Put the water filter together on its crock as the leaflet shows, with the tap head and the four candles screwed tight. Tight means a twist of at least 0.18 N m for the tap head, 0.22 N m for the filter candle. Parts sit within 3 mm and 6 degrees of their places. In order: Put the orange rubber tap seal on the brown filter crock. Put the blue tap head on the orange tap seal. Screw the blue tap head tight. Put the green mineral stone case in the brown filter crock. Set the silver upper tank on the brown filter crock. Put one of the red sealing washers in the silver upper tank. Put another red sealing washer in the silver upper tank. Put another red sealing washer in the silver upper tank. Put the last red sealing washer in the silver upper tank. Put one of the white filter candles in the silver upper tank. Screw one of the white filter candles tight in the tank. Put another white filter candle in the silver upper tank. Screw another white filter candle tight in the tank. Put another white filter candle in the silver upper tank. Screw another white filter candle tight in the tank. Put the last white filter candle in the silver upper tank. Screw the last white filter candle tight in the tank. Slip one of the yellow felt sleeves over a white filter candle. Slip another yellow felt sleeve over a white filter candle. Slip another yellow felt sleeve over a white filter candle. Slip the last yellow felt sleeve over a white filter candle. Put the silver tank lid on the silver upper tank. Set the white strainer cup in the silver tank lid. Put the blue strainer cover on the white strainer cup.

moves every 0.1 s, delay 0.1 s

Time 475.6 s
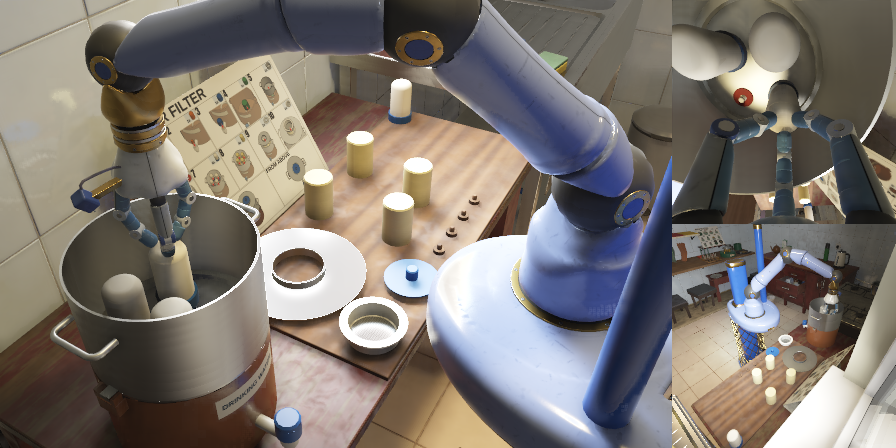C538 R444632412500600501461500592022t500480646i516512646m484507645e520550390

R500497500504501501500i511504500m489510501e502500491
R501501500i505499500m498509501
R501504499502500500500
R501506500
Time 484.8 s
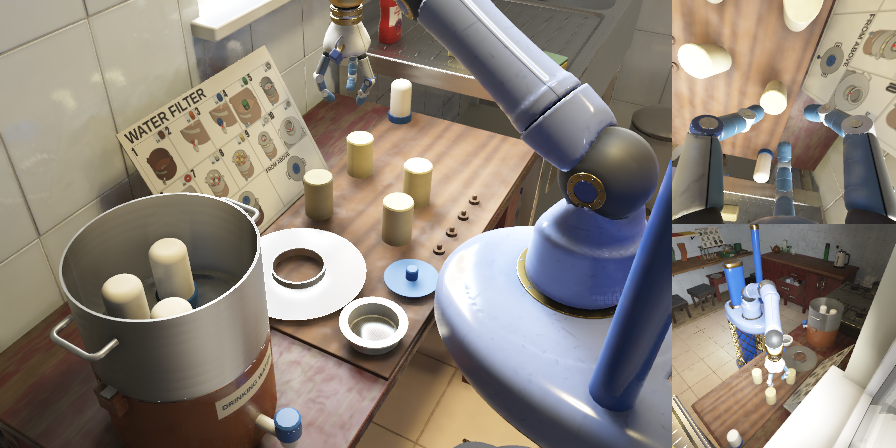C538 R507647546501600500428501569053t500466647i530517647m470518646e532570470

B509448500
B510443499
B511440499
B512438500
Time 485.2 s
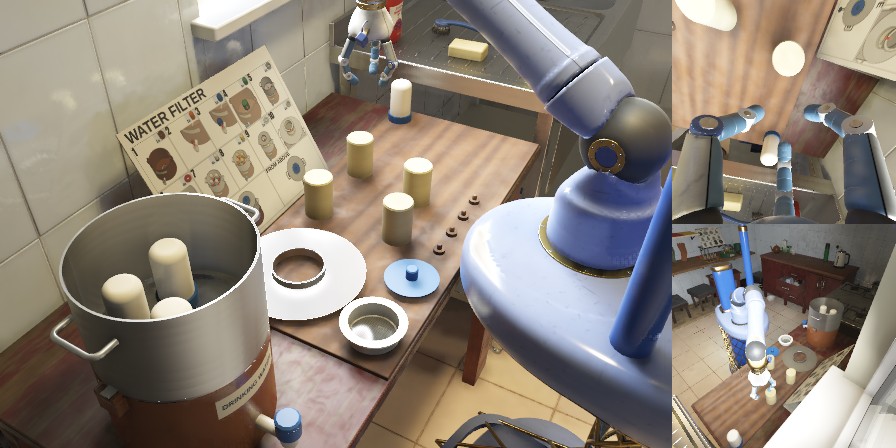C538 R520647566501600500428501569053t500466647i530517647m470518646e544570488

B512439500
B511442500
B509447500
B508454500
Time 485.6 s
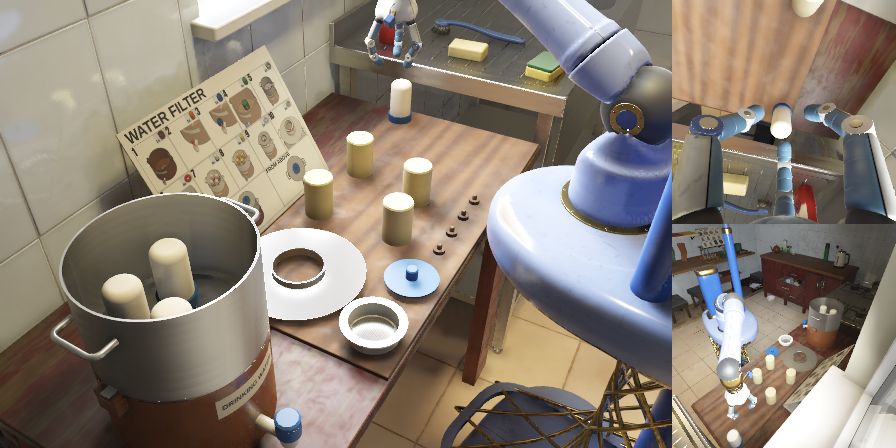C538 R534647589501600500428501569053t500466647i530517647m470518646e559570511

B507463500
R499500499500499500500 B505472499
B503482499
hold
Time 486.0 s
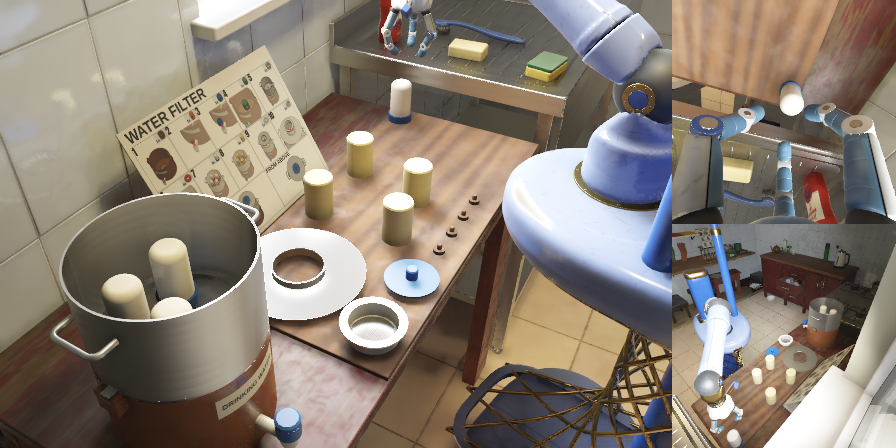C538 R543648602501600500427501568053t500466647i530517647m470518646e568570525

hold
hold
hold
hold
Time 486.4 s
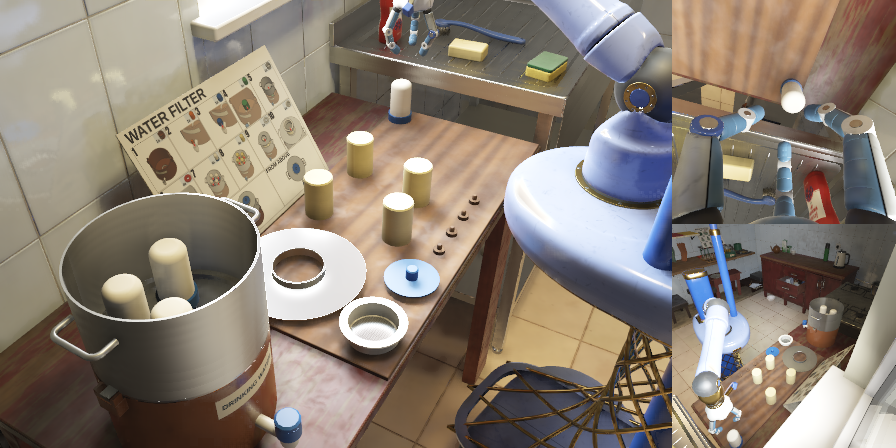C538 R543647602501600500427501568053t500466647i530517647m470518646e569570527

hold
R500503500t500496500i503502500m497501500
R499507501t500494500i505503500m495502500
R498513503
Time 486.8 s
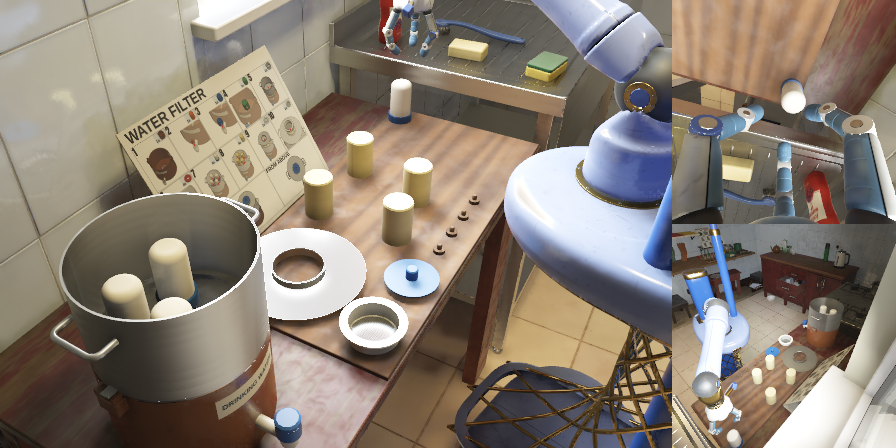C538 R543648602501600500427501568056t500464647i531518647m469518646e569571527

R497519504
R496523506m499501500
R496525508
R496526508
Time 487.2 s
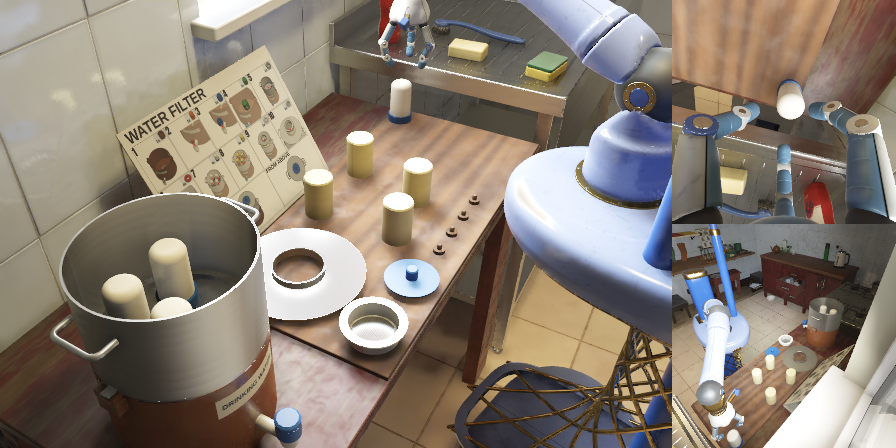C538 R542657604501600500427501568064t500460647i535520647m466520646e569576530

R495524506
R496521503
R499519500
R500518499
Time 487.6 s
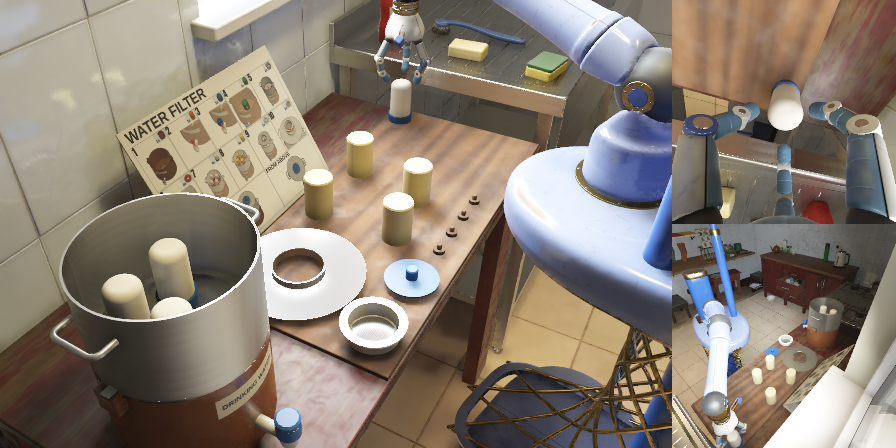C538 R540667606501600500427501568064t500460647i535520647m466520646e568585533

R499516500
R499512500
R500508500
R500505500
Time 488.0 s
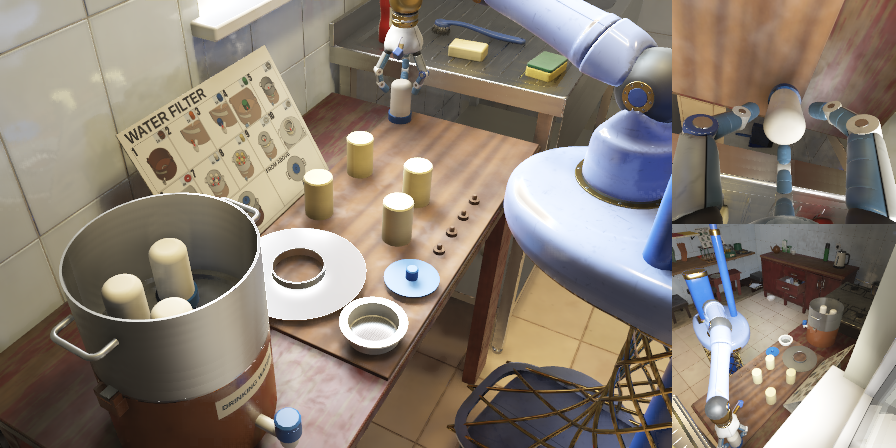C538 R540674606501600500427501568064t500460647i535520647m466520646e568588534

hold
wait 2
Rt500505500i496498500m504498500
hold
Rt500505500i496498500m504498500
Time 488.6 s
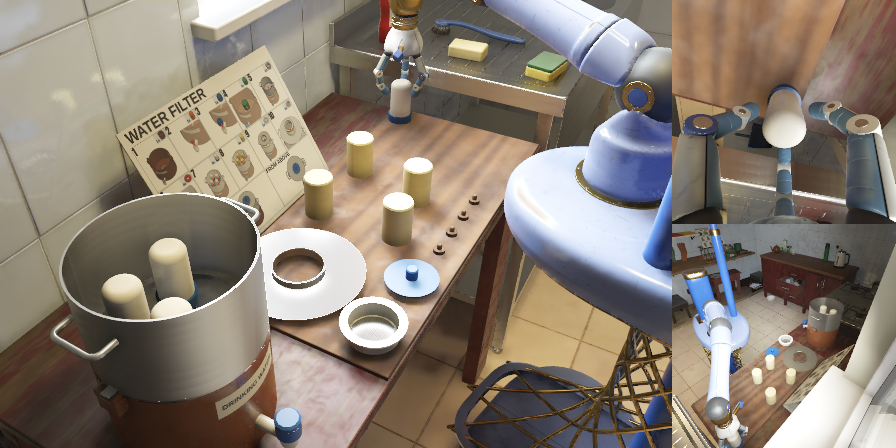C538 R540675606501600500427501568062t500461647i534520647m466520646e568589534

Rt500505500i496497500m504497500
Rt500505500i496497500m504497500
Rt500505500i496498500m504498500
Rt500505500i496498500m501500500
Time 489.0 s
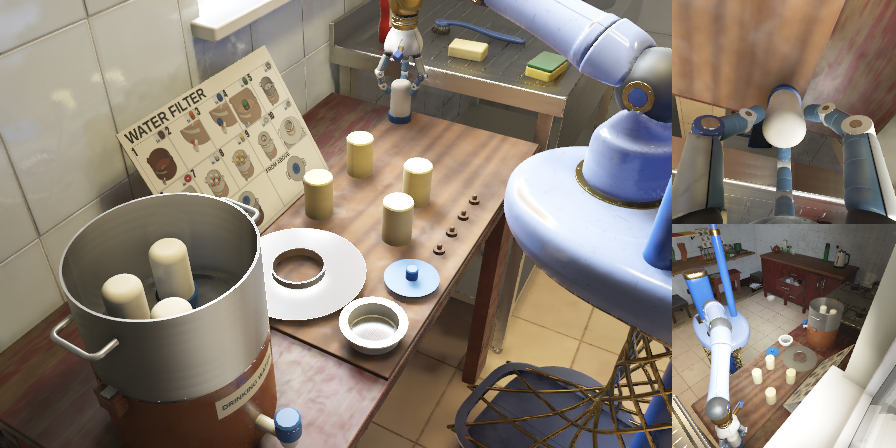C538 R540675606501600500427501568050t500468647i529516647m471516646e568589534

Rt500500499i495498500m499500500
Rt500503499i496498499m504497499
Rt500507498i491495497m511494497
R500500500t500512496i487492494m516491494
Ri487492494
hold
R500499500i487493495
R500498499
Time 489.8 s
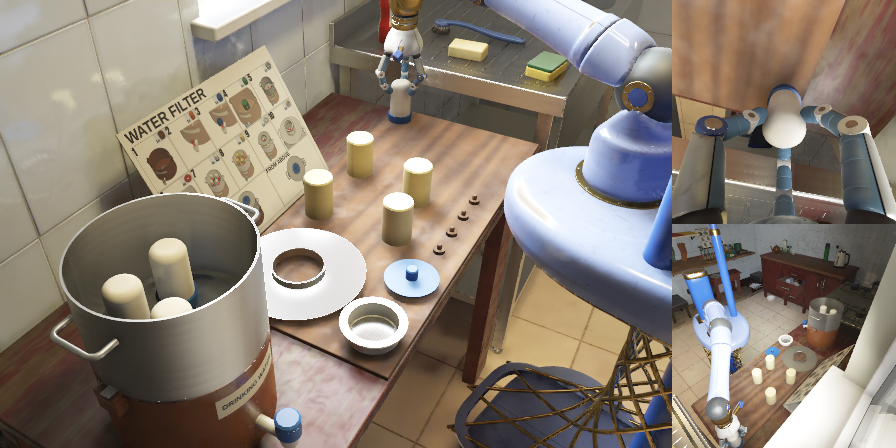C538 R540675606501600500427501568044t500471646i526515646m473515646e568589534

R500495499
R500491499
R501487499
R501480498
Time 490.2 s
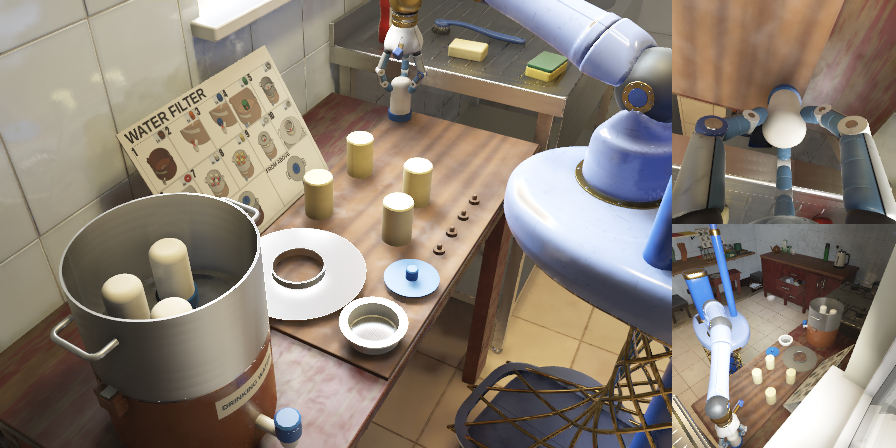C538 R540672606501600500427501568044t500471646i526515646m473515646e568587534

R502474495
R503470491
R501467485
R497466477e494469477
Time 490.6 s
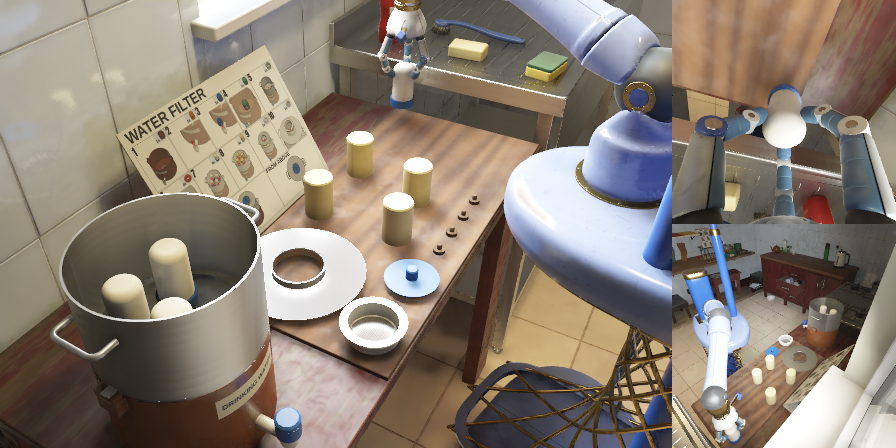C538 R540661603501600500427500568044t500471646i526515646m473515646e568579531

R494467471500499500500e493468472
R494468469e496469472
R494469469499499499500e499470473
R494470468499499499500e501471473
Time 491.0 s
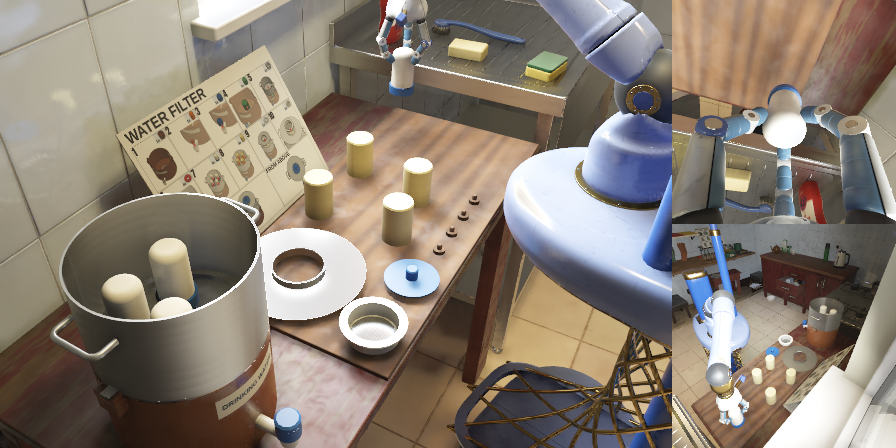C538 R538647591500600501426500568044t500471646i526515646m473515646e566564519

R493470466e502472471
R494470466499499499500
R494470467
R495471467499499500500
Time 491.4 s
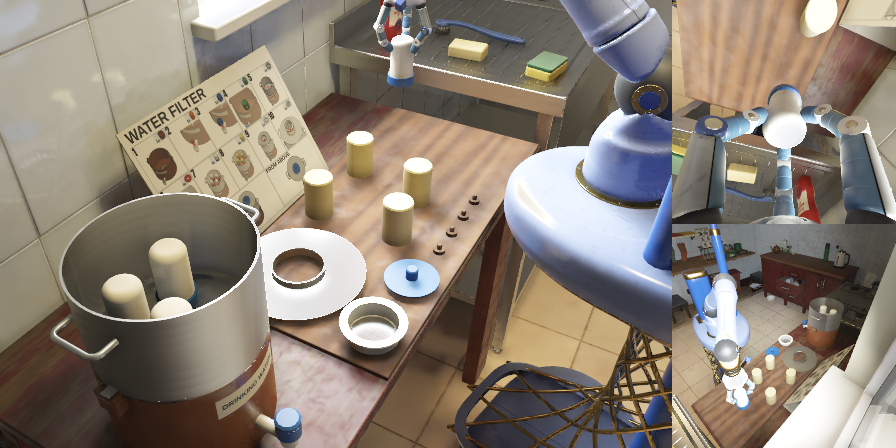C538 R536634576501600500425500567044t500471646i526515646m473515646e567552506

R495471466
R495471466500499499500
R494472466
R494472464499499499500
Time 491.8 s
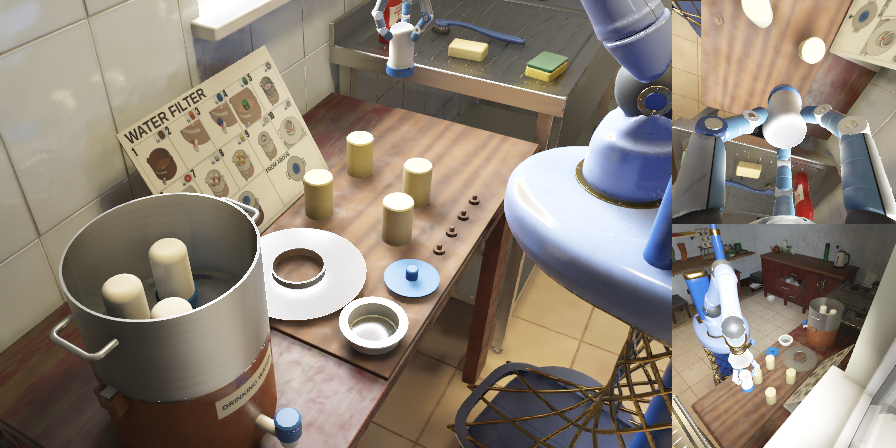C538 R534622561501600501425500566044t500471646i526515646m473515646e573542494

R495473463499499500500
R495475461499499500500
R494478460
R493481460
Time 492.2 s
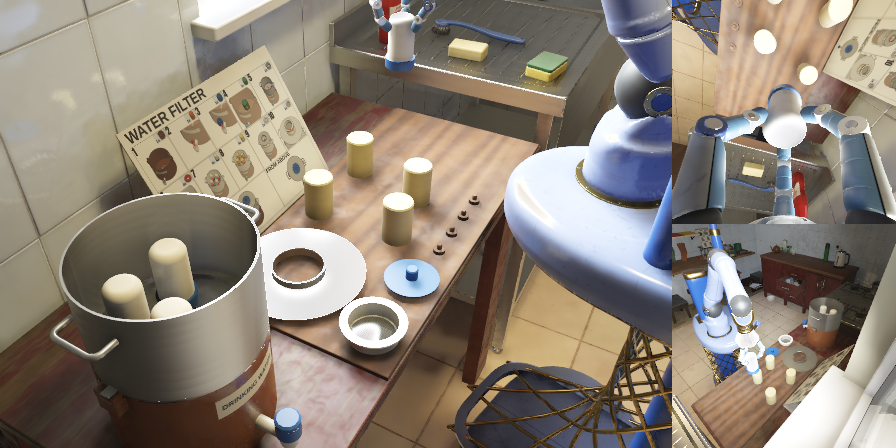C538 R532611545500600500424500564044t500471646i526515646m473515646e580534484

R494482461499499499500
R495481459
R495481458500499500500
R494480458
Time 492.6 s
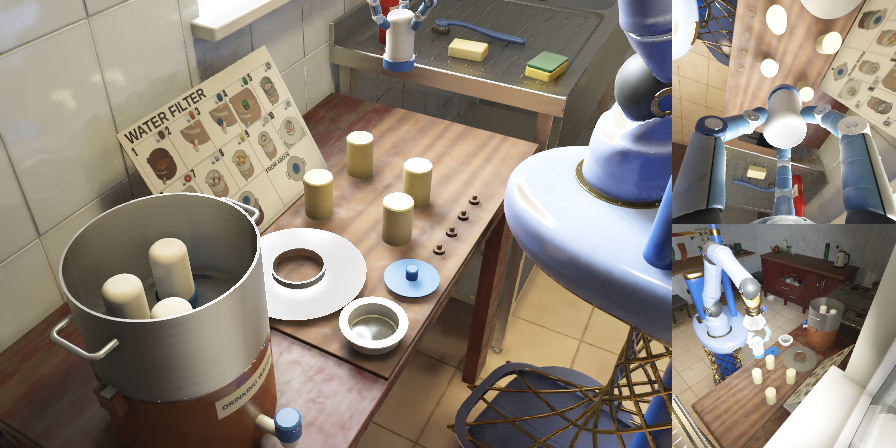C538 R529603527501600500423500564044t500471646i526515646m473515646e589529476

R495481462499499500500
R495483468
R496487475
R497492483
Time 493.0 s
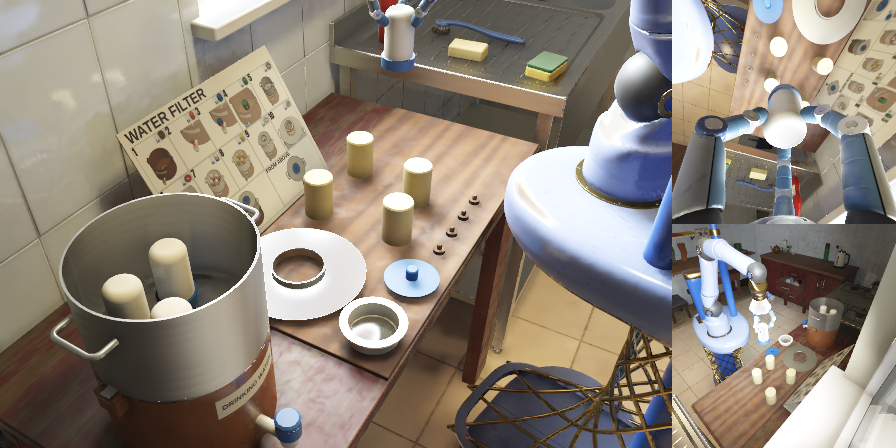C538 R527596511500600500422500563044t500471646i526515646m473515646e598526473

R498496491
R499498497
hold
R500499500500499500500
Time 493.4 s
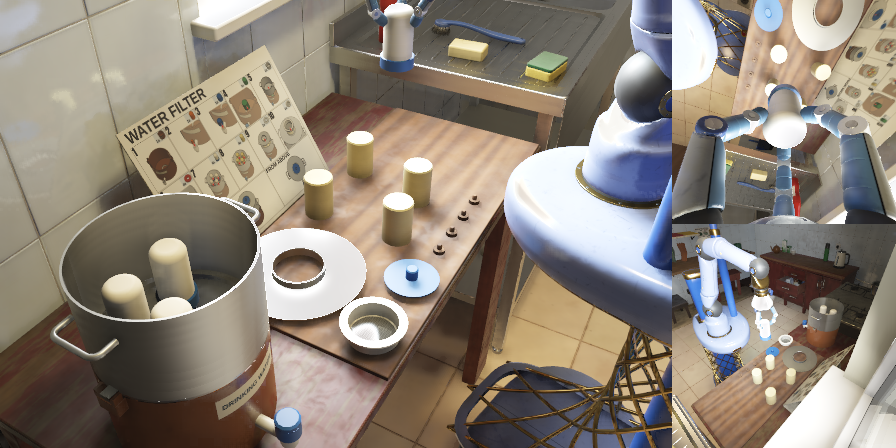C538 R527594508501600500422501563044t500471646i526515646m473515646e599526472

hold
hold
B500501500
B499505500
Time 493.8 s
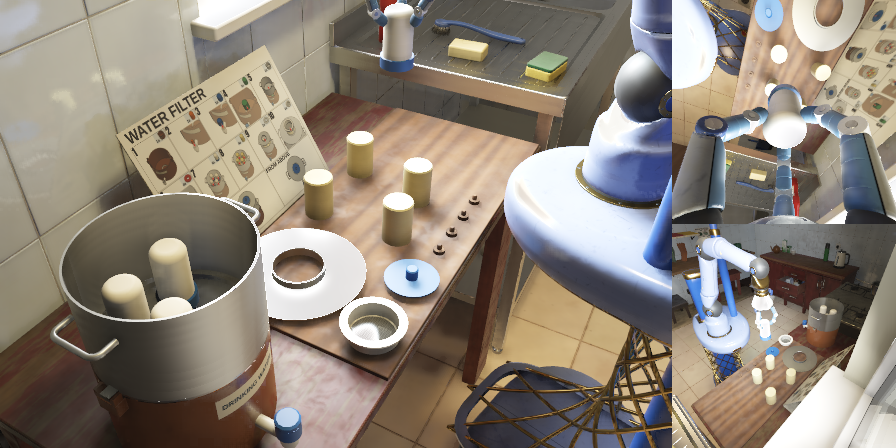C538 R527594508501600500422501562044t500471646i526515646m473515646e599526472

B498511500
B497517500
B496522500
B495527500
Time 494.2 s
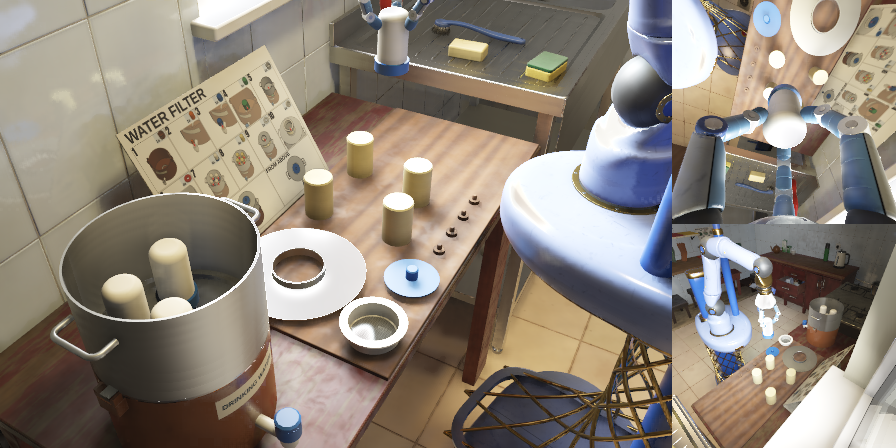C538 R523594503501600500422501562044t500471646i526515646m473515646e596526468

B494532500
B494536500
B493539500
B492541500
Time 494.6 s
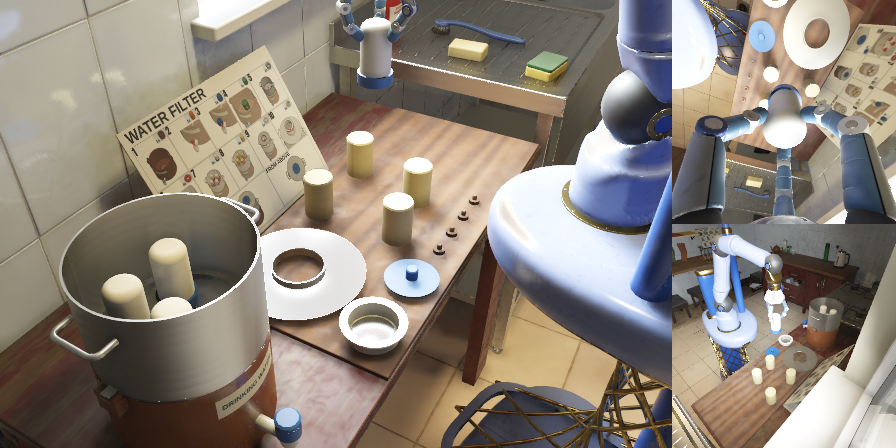C538 R515594491501600500422501562044t500471646i526515646m473515646e589526457

B492544500
B492544500
B492545500
B492544500
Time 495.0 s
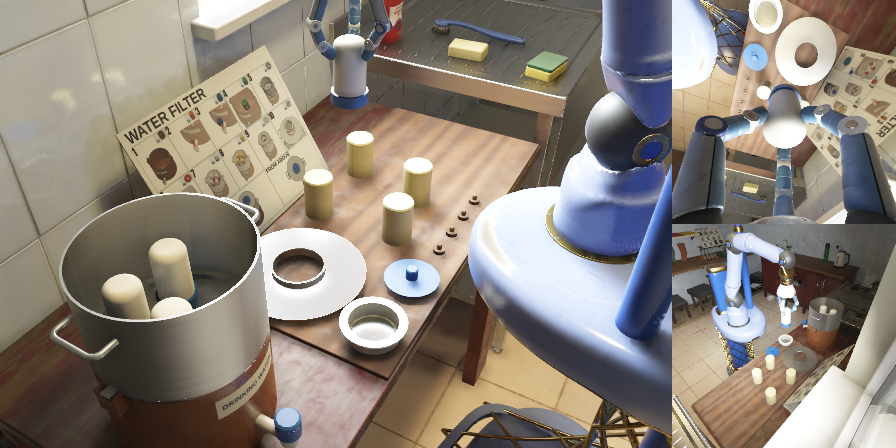C538 R505594474501600500422501562044t500471646i526515646m473515646e578526441

B492543500
B493540500
B493537500
B494534500
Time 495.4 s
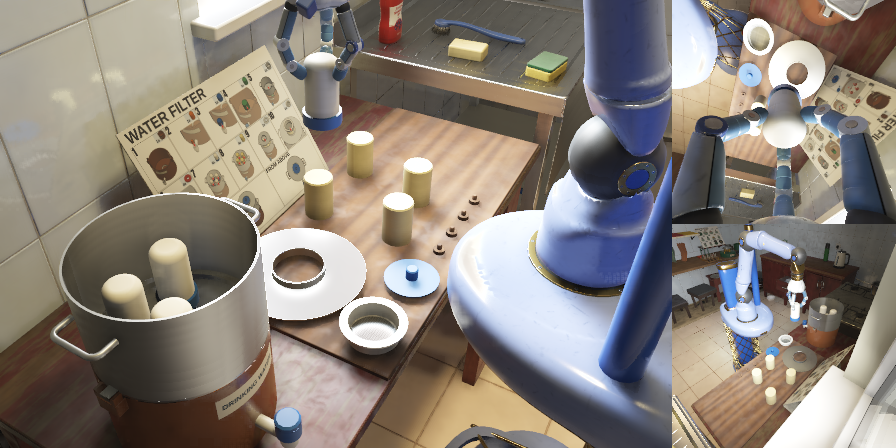C538 R494594459501600500422501562044t500471646i526515646m473515646e568526425

B495530500
B495525500
B496519500
B498513500
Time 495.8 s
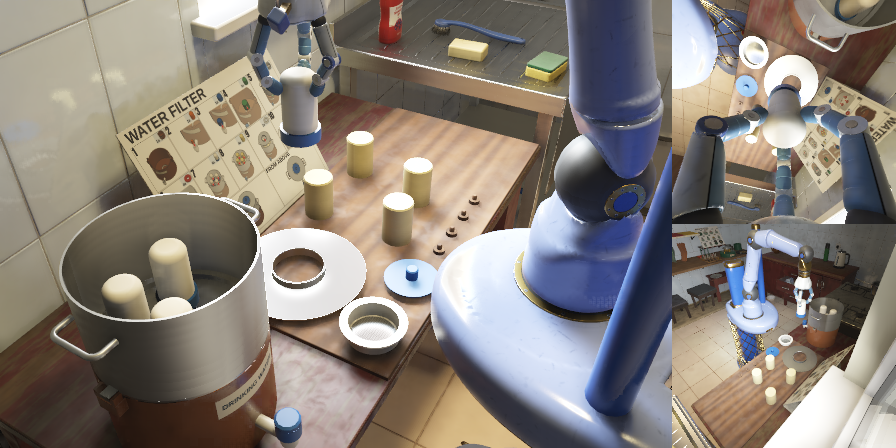C538 R488594448501600500422501562044t500471646i526515646m473515646e561526413

B499508500
hold
hold
hold
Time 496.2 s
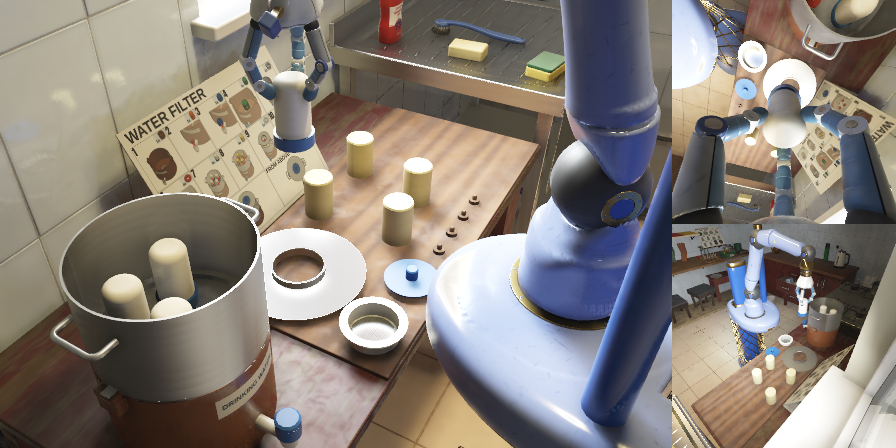C538 R486594446501600500422501562044t500471646i526515646m473515646e558526410

hold
hold
hold
R498500496
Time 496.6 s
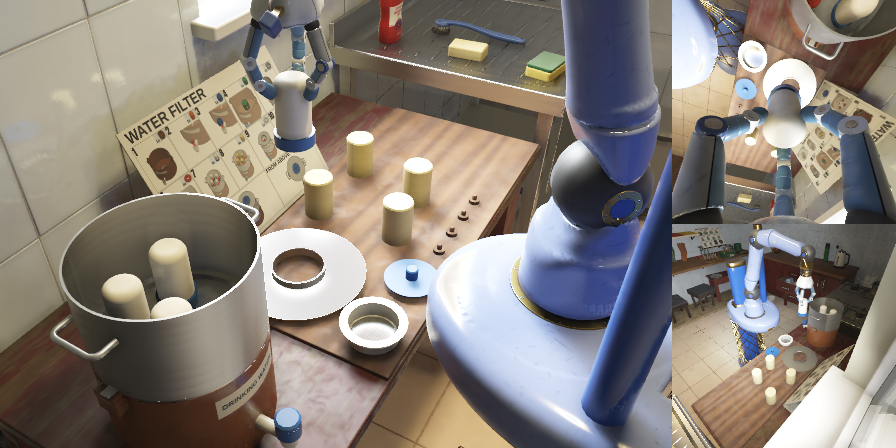C538 R486594446501600500422501562044t500471646i526515646m473515646e558526410

R494500491t500510497i486494495m515493495
R489499482
R484498474
R481497468
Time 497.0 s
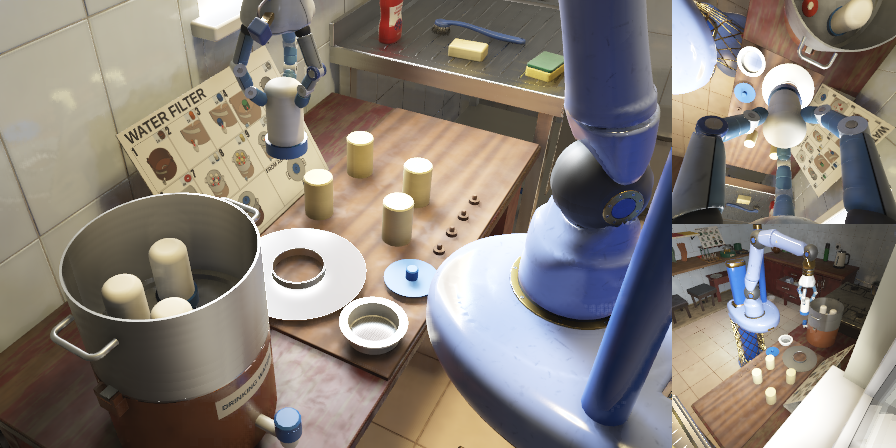C538 R483594440501600500422501562044t500471646i526515646m473515646e557526409

R480497464
R479499462500500500500
R478501461
R478502461500500500500
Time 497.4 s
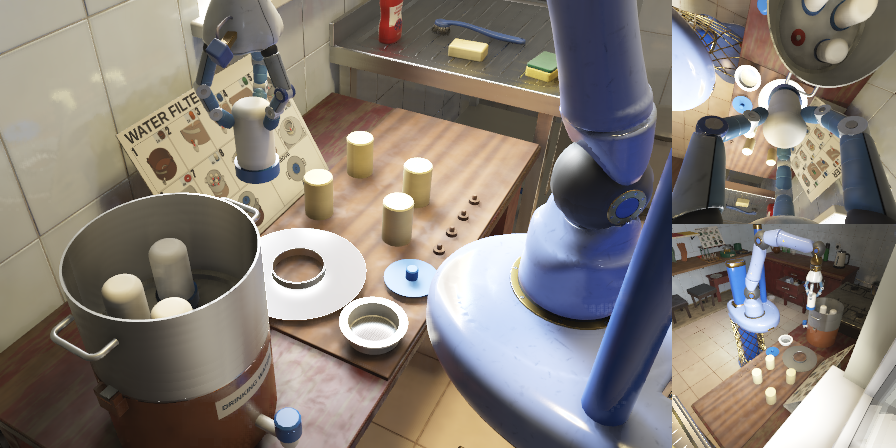C538 R474594424501600501422501562044t500471646i526515646m473515646e553528406

R479502462
R479501465500500500500
R480503467
R486515475
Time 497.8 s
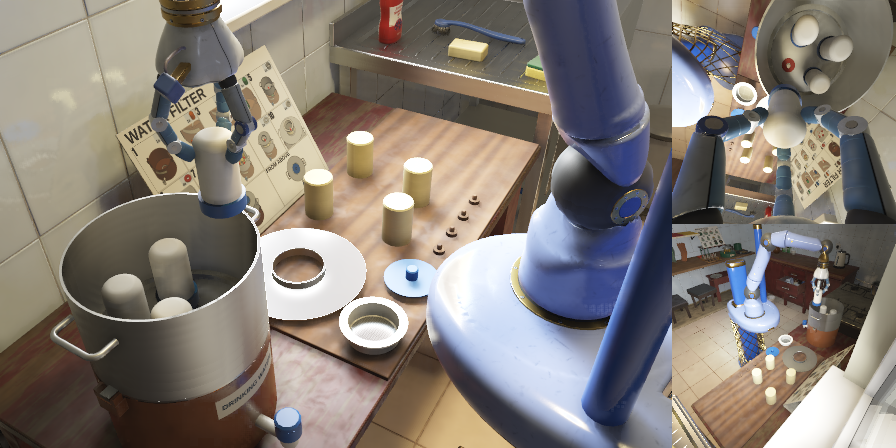C538 R464595408502600501422501562044t500471646i526515646m473515646e545531401

R494527485
R500532493e497502493
R503533497
R503531498
